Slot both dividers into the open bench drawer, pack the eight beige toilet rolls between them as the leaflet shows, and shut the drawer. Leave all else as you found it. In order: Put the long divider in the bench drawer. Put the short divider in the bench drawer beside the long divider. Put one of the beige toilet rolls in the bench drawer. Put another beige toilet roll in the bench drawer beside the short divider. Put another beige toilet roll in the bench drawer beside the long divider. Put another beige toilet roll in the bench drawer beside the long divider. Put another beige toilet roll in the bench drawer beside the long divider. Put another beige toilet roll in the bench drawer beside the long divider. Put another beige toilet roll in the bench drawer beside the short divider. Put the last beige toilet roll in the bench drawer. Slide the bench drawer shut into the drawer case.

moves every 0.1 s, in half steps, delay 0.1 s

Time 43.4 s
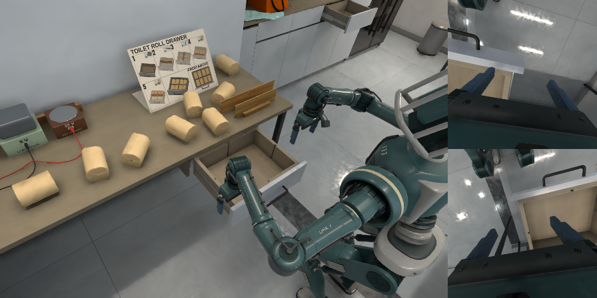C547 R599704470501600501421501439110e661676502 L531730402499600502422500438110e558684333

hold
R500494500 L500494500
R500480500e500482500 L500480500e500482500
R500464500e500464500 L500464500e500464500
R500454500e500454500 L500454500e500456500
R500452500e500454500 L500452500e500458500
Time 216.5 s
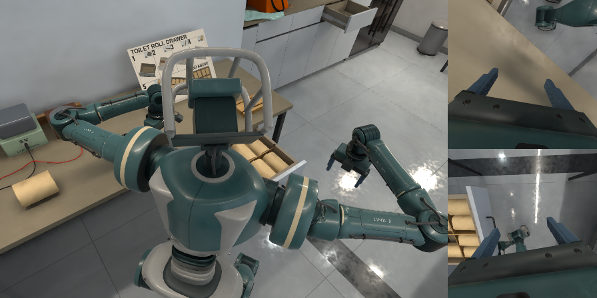C547 R623698413505600507575501434098e640652338 L455710459493600493456490411097e390666427

Le509540499
Le514548500
Le519554499
Le518546498
L486498497500496500500e498518487
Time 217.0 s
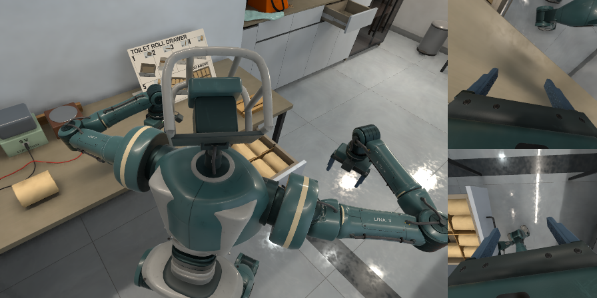C547 R624698413505600507575501434098e640652338 L455710459493600493456490411097e393678426

L468492495502492499500e475484471
L458490495502492499500
L458488495502492499500e459436460
L459488494502492499500
L452490486503488498500
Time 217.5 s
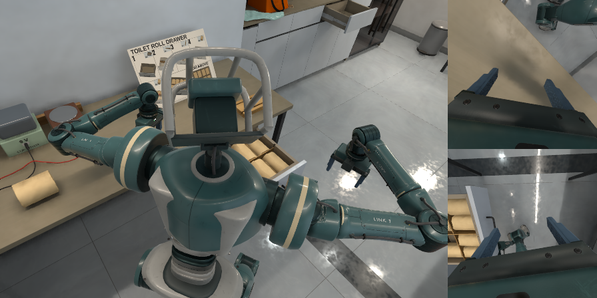C547 R623698413505600507575501434098e640652338 L446708458495600493461492408097e387672418

L441494477503482498500e497562435
L432496471503478501500e489530426
L429498466501476502500e484506415
L423500460501474502500e487502405
L415500456504472502500e491502397
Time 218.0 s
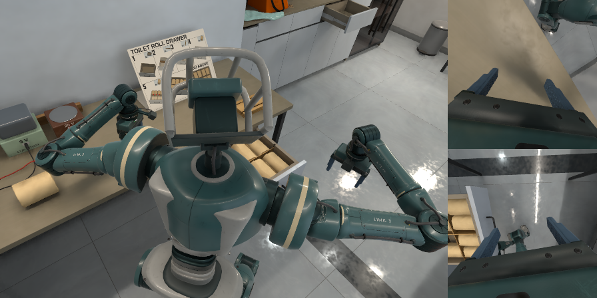C547 R624698413505600507575501434098e640652338 L430706452498600495477495403097e384680399

L409498450504468502500e499504395
L406498450503468501500e508502398
L406498450503468501500e516502405
L407500452503468501500e521504416
L407500452503466501500
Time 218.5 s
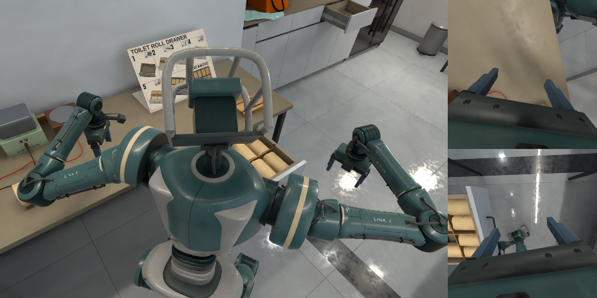C547 R623698413505600507575501434098e640652338 L405706439498600498506498400097e384681371

L408500449501466502500e524504438
L408500446501466502500
L413500443500466500500
L418502439500466500500e520498458
L420502438500466500500
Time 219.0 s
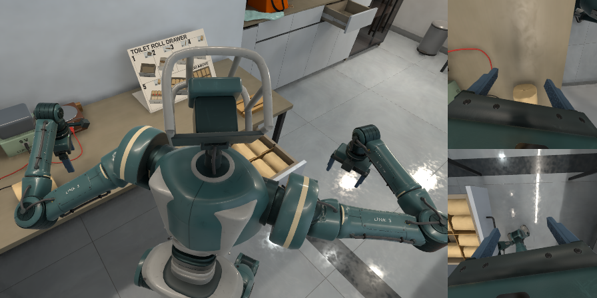C547 R623698413505600507575501434098e640652338 L376705423499600499540500408097e392682352

L420502438500464500500
L427510445498470501500
L439520452499478503500
L454530464501488502500
L467540472500494500500
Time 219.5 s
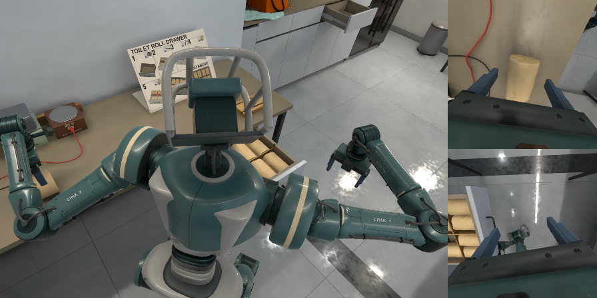C547 R624698413505600507575501434098e640652338 L356708407498600499563500422097e395682346

L480544485
L491542494498500501503
L499534498
L500524500
L500512500500500500497
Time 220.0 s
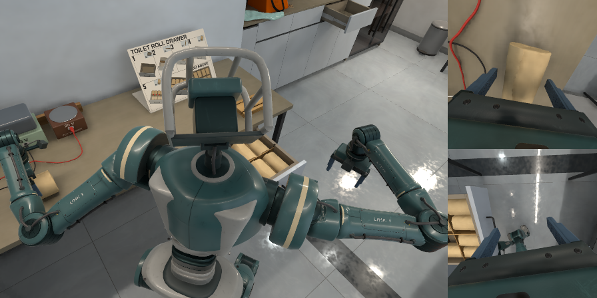C547 R624698413505600507575501434098e640652338 L352718404499600498564500423100e397684345

hold
hold
hold
hold
L500502500500500500497
hold
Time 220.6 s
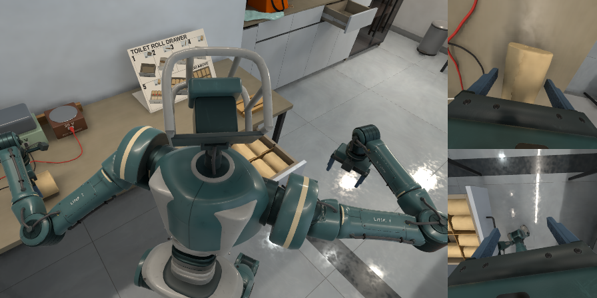C547 R624698413505600507575501434098e640652338 L352719404499600498564500423094e398685345

L500500500500500500497
hold
L500500500500500500497
hold
L500500500500500500497
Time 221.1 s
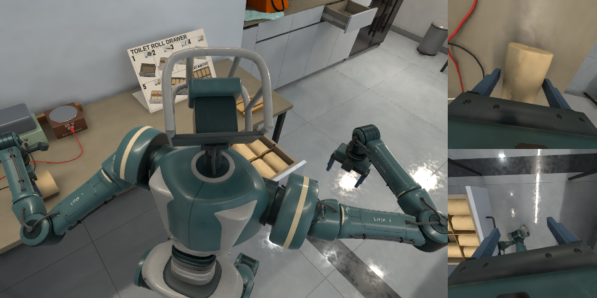C547 R624698413505600507575501434098e640652338 L352719404499600498564500423088e398685345

hold
L500500500500500500497
hold
L500500500500500500497
hold
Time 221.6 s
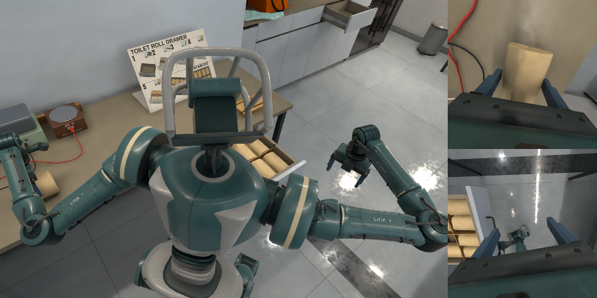C547 R624698413505600507575501434098e640652338 L352719404499600498564500423079e398685345

L500500500500500500497
hold
L500500500500500500497
hold
L500500500500500500497
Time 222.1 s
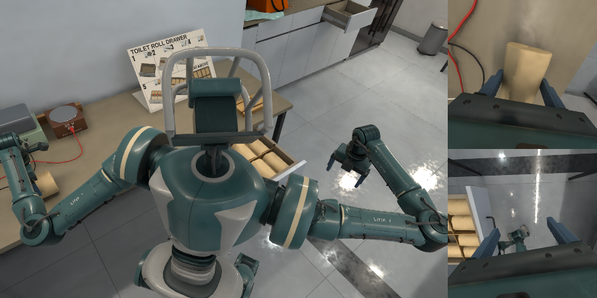C547 R624698413505600507575501434098e640652338 L352719404499600498564500423074e398685345

hold
L500500500500500500497
hold
L500500500500500500497
hold
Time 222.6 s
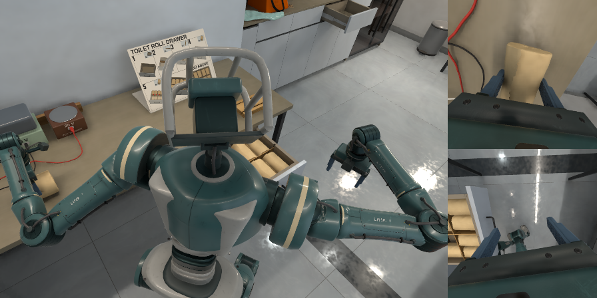C547 R624698413505600507575501434098e640652338 L352719404499600498564500423067e398685345

L500500500500500500497
hold
L500500500500500500497
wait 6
L500494500
L500488500
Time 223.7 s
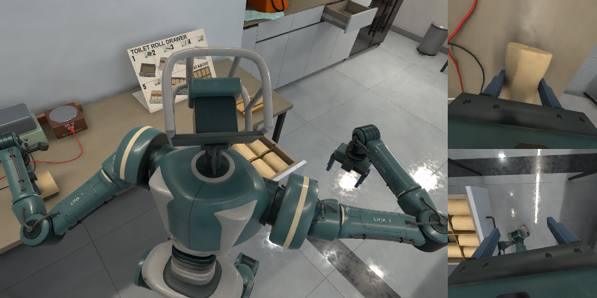C547 R624698413505600507575501434098e640652338 L352719404499600499564500423064e398685345

L500480500
L502474503501502502500
L516470513501506502497e493486500
L531470525500510500500
L543468536500514500500
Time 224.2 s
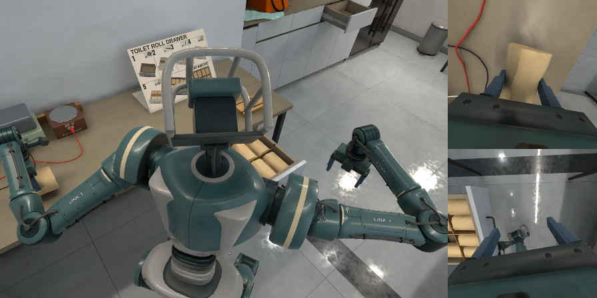C547 R623698413505600507575501434098e640652338 L356712407498600499560500420063e396683345

L552470542502516499500
L559474545499518498500
L563480547499520498500
L568488551500522500500
L573494555500524500500
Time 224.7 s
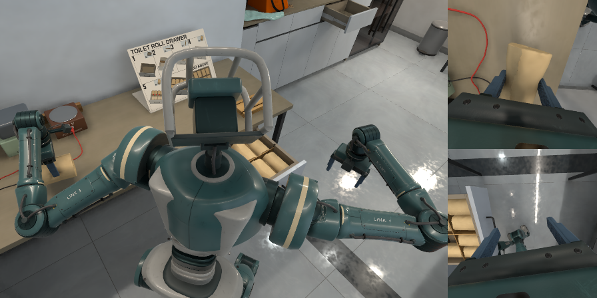C547 R623698413505600507575501434098e640652338 L371706418498600499547500412063e393683350

L577496557502526499500
L577498557501526497500e479494543
L577496557499524498500
L578496558500524500500
L575496558502524499500
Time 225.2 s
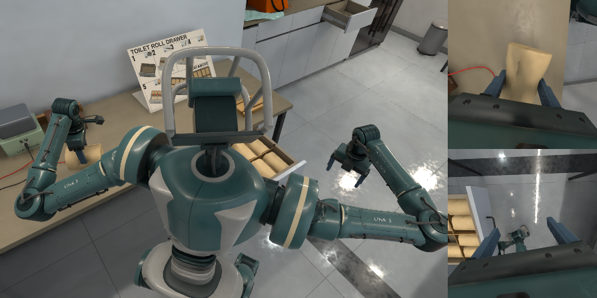C547 R623698413505600507575501434098e640652338 L395705436497600499522500403063e386681365

L575494558502524499500
L575496558502526499500
L573498555501524497500e479466577
L558498543500518500500
L539498529500512500500
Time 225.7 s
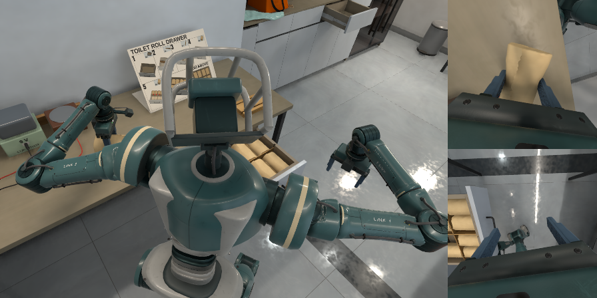C547 R624698413505600507575501434098e640652338 L415705450497600500501500400063e380674386

L520496515
L506498506501502497500
L500500500
hold
hold
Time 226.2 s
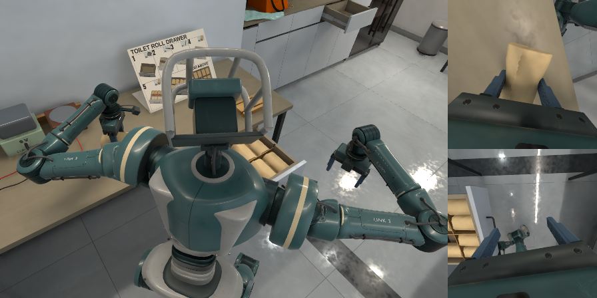C547 R623698413505600507575501434098e640652338 L418704452499600500498500400063e380673389

hold
L500500500
L503500501501502502500
L508502502
L512504504500502500500e502504511
L516506506500504500500
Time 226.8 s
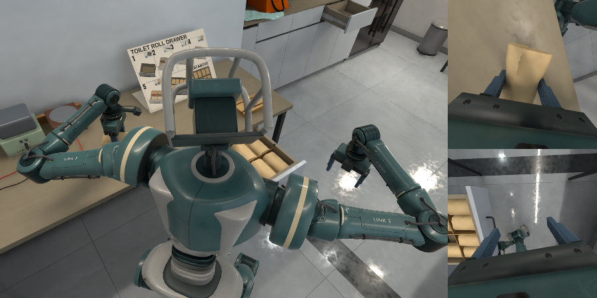C547 R624698413505600507575501434098e640652338 L419705453498600501497501400063e380673389

L520508508500504500500e503508519
L524508508500504500500e506512523
L527508508500506500500e504510524
L530508509500508500500e503506527
L534508511499508498500e506506530
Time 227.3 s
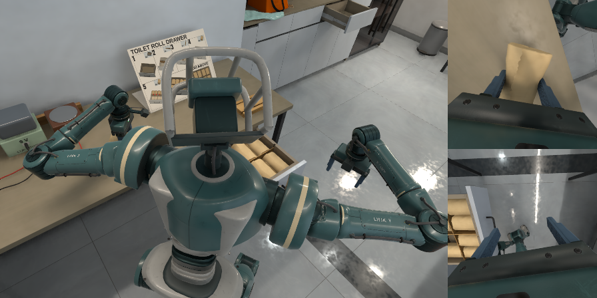C547 R623698413505600507575501434098e640652338 L425707455498600501492500400063e381675394

L537508511499508498500e507504532
L537508511500508500500e506500534
L538506510502510499500e505498535
L539504512502510499500e506494537
L538502510500510500500e508490538
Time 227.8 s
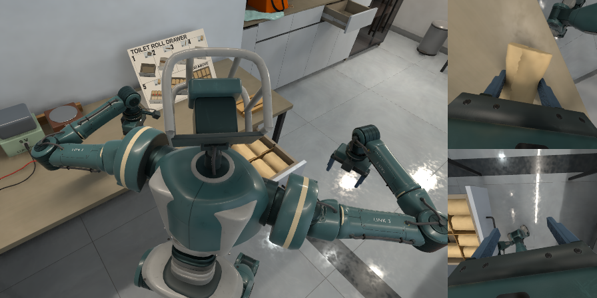C547 R624699413505600507575501434098e640652338 L436710458498600501483500401063e382675404

L538502510500510500500e508486538
L536502510500510500500e506484534
L532500508500510500500e507484532
L529498507501508497500e506484527
L525498505501506497500e506490523
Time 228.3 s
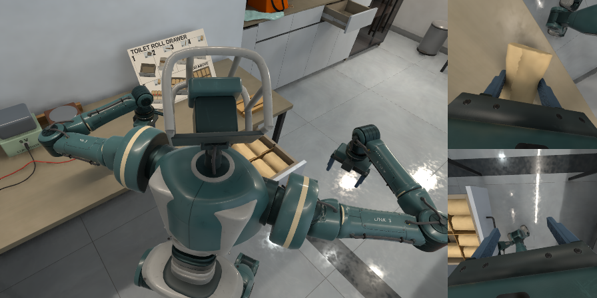C547 R623698413505600507575501434098e640652338 L446710460498600501474500404063e385669415

L522498504500506500500e509500520
L522498504500506500500
L525500505499508498500e518528524
L531500506499510498500
L537494509502512499500
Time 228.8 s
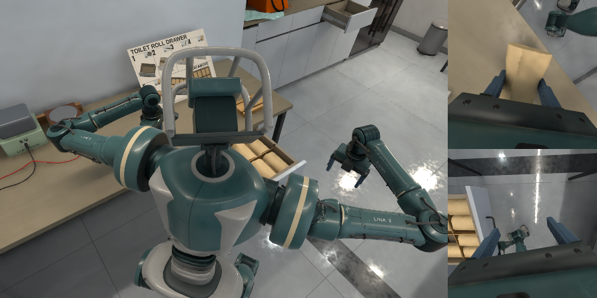C547 R623698413505600507575501434098e640652338 L453710461498600500467500406063e389675422

L543492510502514499500e538534542
L549492508500516500500e541524547
L547490509500516500500e537508545
L539490508500514500500e525486537
L526492507500512500500e509468528
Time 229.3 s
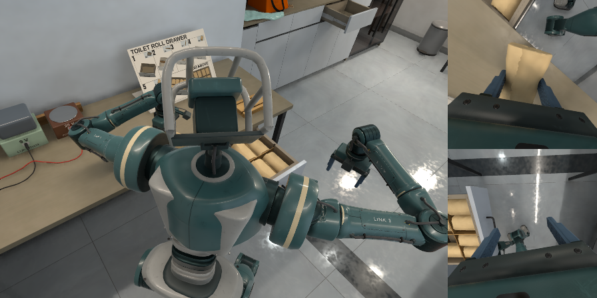C547 R624698413505600507575501434098e640652338 L464708463498600501455500411063e398680432

L517492508500508500500e499460520
L510494508500506500500e496458512
L504494507e492458506
L501494504499502498500e489460502
L497494507e491464501
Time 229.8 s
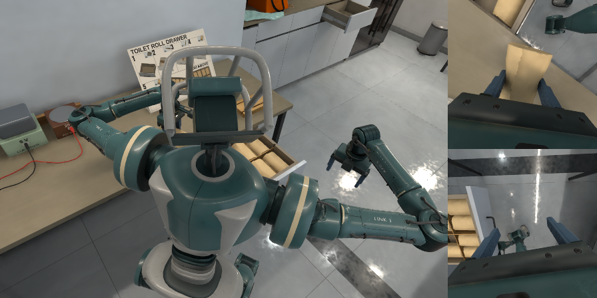C547 R623698413505600507575501434098e640652338 L468706465498600501449500414063e398668437

L497496507e492468498
L496496505e493472497
L493496504e492476496
L493496504502498499500e492480496
L493496504e495482496
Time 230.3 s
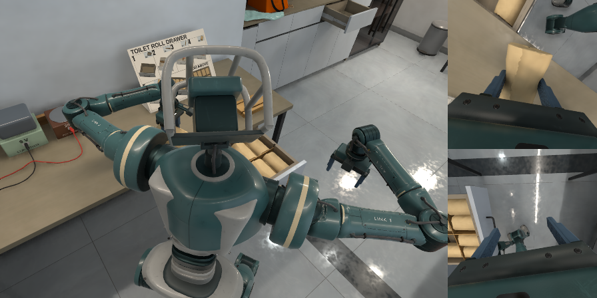C547 R623698413505600507575501434098e640652338 L467706467499600501450500414063e396660436

L495496503500498500500
L494498502e498486497
L494500502
L497498502
L498500501
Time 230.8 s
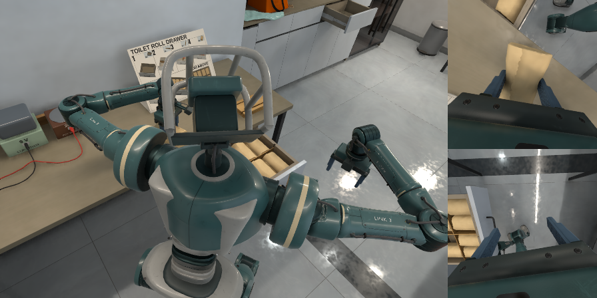C547 R623698413505600507575501434098e640651338 L465705468499600501450500413063e395658435

L498498501500498500500
hold
hold
L520500501500504500500e513494515
Re500506500 L543502503500508500500
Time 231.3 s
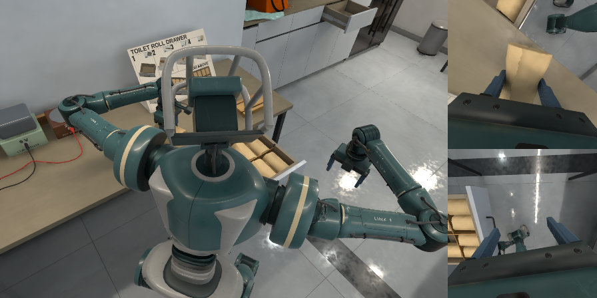C547 R623698413505600507575501434098e640651338 L466705468499600501450500413063e396657436

L567504506500514500500e549506551
Re501506502 L584506506500518500500
L593504505500518500500
L594508504500518500500e582510558
L595506506502520499500
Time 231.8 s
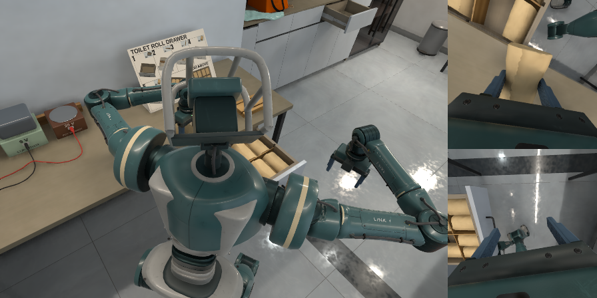C547 R623698413505600507575501434098e640652338 L487707469498600501439500421063e410660449

L594506504500520500500
L594506504500518500500
L593506505502518499500
L588508506502518499500
L581512506500516500500e577500518
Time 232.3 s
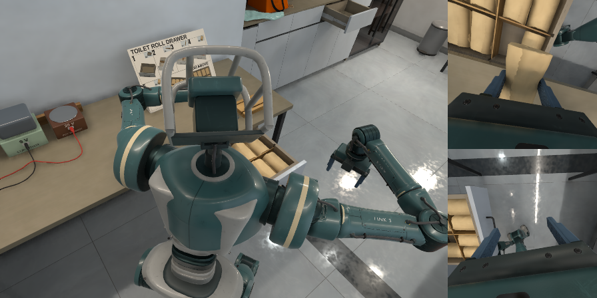C547 R624698413505600507575501434098e640652338 L513709470498600501425500433063e434662461

L564524505
L545534503502504499500
L534540504
L527542504
L515538504
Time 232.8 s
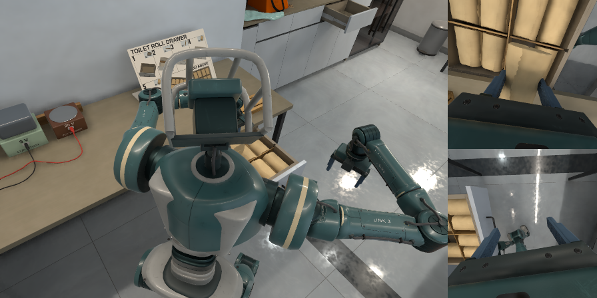C547 R624698413505600507575501434098e640653338 L527717471498600502421500438063e450665463

L504534502
L499526503
L498518501
L498510501
hold
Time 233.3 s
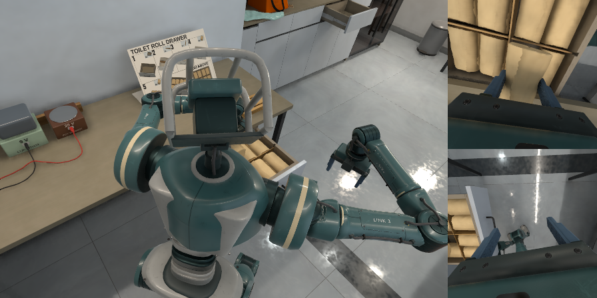C547 R624698413505600507575501434098e640653338 L529725471498600502421500438063e452670462

hold
hold
L499504498
L499512498
L497522499
L498528501499498498500
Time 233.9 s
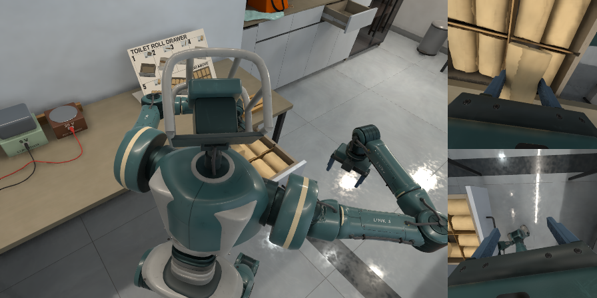C547 R624698413505600507575501434098e640653338 L528726471499600502421500438063e452670462

L498532501
L498532501500500500500
L498534501e502508496
L500534500
L500534500
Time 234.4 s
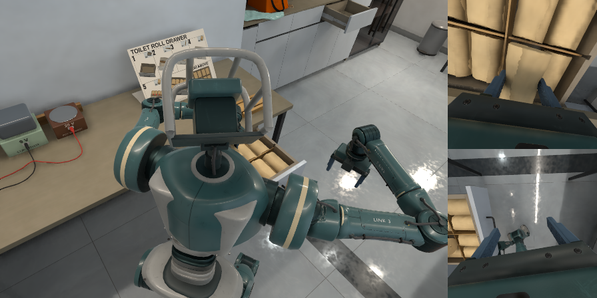C547 R624698413505600507575501434098e640652338 L528736472499600501422500438063e452675461

L499536498
L499532498
L499530498
L500526500
L500520500
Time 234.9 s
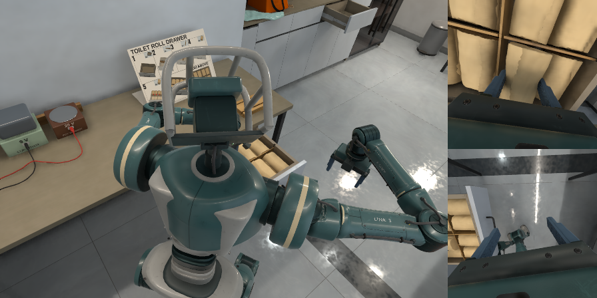C547 R623698413505600507575501434098e640652338 L528745471499600501422500438063e452679460

L499518498
L499518498
L500514500
L500510500500500500510
hold
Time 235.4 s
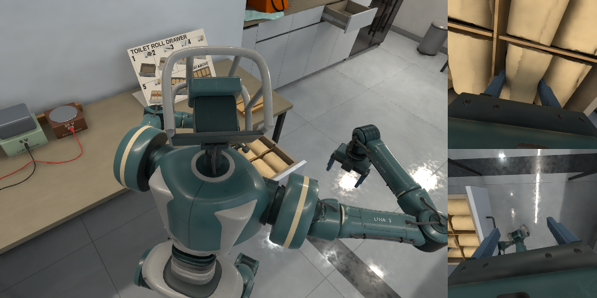C547 R624698413505600507575501434098e640652338 L528750471499600501422500438063e452681459

hold
hold
hold
hold
hold
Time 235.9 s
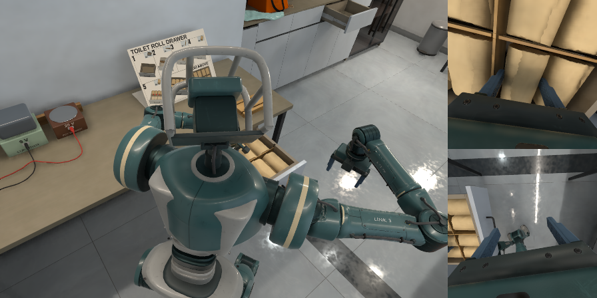C547 R624698413505600507575501434098e640652338 L528750471499600501422500438073e453681459

hold
L498496501
L500490500
L500480500
L500474500
L500472500
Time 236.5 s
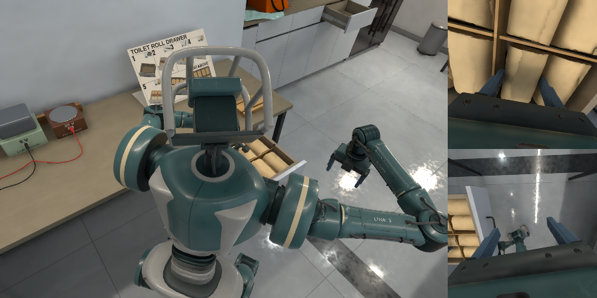C547 R624698413505600507575501434098e640652338 L527748471499600501422500438073e452680459

L502472499e497482507
L499464498
L497452499500500500504
L494440499
L486436497500500500504
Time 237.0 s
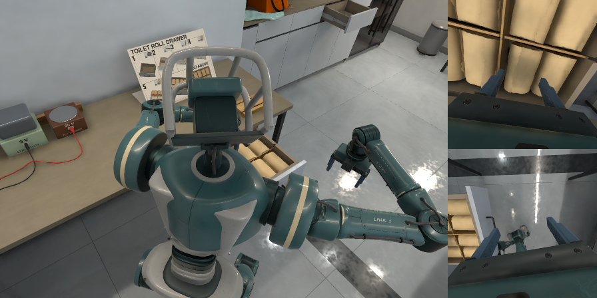C547 R624698413505600507575501434098e640652338 L527737471499600502422500438077e450674461

L461440495
L435448493498500501509
L420454491e421470490
L414456490500500500509
L411456490
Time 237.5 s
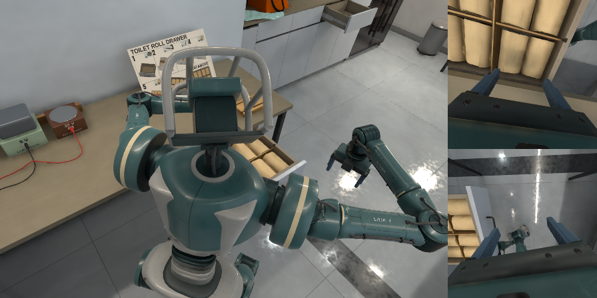C547 R623698413505600507575501434098e640652338 L514723470499600501422500438090e437668460

L410458491498500501508
L409458494
L411460493498500501504
L431468494
L453478495
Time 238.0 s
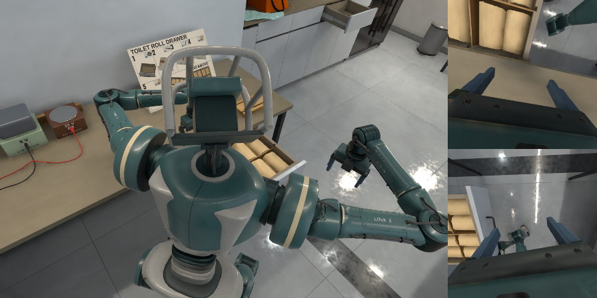C547 R623698413505600507575501434098e640652338 L489711467499600501422500438110e413661451

L477488498
hold
hold
hold
R487512502503502505497
